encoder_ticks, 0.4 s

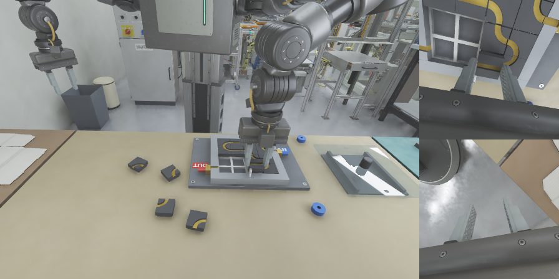R joints 115 51 -125 130 -69 3 -86, 405 -340 994, 0 0 -100, 94 -33 0, 45. L joints 100 43 -124 106 -62 0 -13, 489 337 908, 0 0 -100, -28 96 0, 38. Torso joints 783. Base. Camera 924 325 1265, -79 -22 -57, -28 96 2
3359,2628,627,3528,1265,2078,1072,45,3186,2542,638,3255,1343,2048,1895,38,783,0,0,2048

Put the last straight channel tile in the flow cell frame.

3359,2628,627,3528,1265,2078,1072,45,3167,2538,636,3244,1355,2036,1888,27,783,0,0,2048
